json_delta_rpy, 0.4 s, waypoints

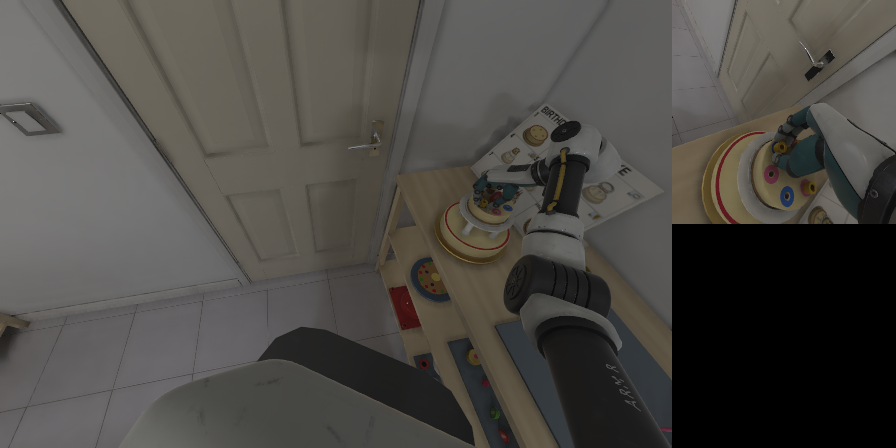R 632 -189 183, 0 2 -100, 38 92 2, 15, tips 15 31 124, 25 61 126, 6 61 125, -10 43 56, -22 42 51. Base. Camera 61 24 695, 55 22 -80, 37 -93 0

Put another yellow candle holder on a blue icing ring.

{"arm": {"position": {"x": 0.0, "y": 0.0, "z": 0.1}, "grip": 0.33, "thumb": {"thumb_x": 1.0, "thumb_y": -9.5, "thumb_z": 0.0}, "index": {"index_x": -1.1, "index_y": 6.8, "index_z": 0.0}, "middle": {"middle_x": 0.0, "middle_y": 7.2, "middle_z": 0.1}, "ring": {"ring_x": 0.1, "ring_y": -0.8, "ring_z": 7.3}, "little": {"little_x": 1.0, "little_y": -2.4, "little_z": 6.5}}}
